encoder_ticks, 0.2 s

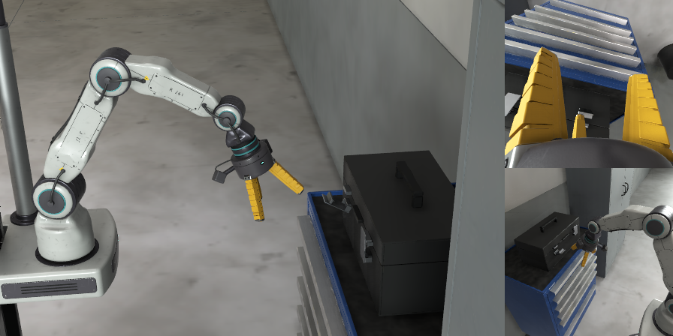R joints 12 23 95 39 -39, 556 -101 1073, 38 -8 -92, -41 88 -25, 101. Torso joints 495. Camera 371 -1781 2009, 7 89 -45, 100 -9 -2
2180,2304,3130,2495,1606,101,495

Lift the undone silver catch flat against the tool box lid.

2174,2322,3127,2481,1609,101,495
